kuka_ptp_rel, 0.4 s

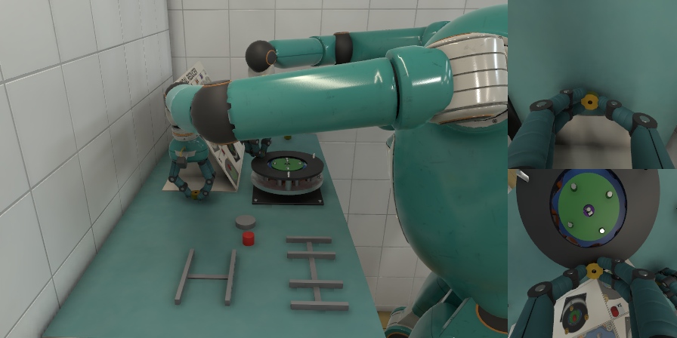R joints 91 37 -68 92 84 -92 -10, 474 -34 91, 0 0 -100, 11 99 0, 14, tips 0 -15 144, 12 15 145, -12 16 146. L joints 86 41 -72 69 -93 78 67, 573 123 19, 0 -10 -100, 93 36 -4, 15, tips 0 15 144, 12 -16 146, -12 -17 146. Torso joints 462. Base. Camera 41 829 452, 43 -81 -39, -89 -46 0

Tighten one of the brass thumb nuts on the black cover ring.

R: PTP_REL {A1 -1.00, A2 -0.59, A3 1.40, A4 0.12, A5 -1.21, A6 -1.22, A7 49.21}
R: GRIP(0.0)
L: PTP_REL {A1 0.06, A2 0.03, A3 0.03, A4 0.00, A5 0.01, A6 0.03, A7 -0.01}
L: GRIP(0.0)
L: SET_index({index_x 0.0, index_y 0.7, index_z -0.9})
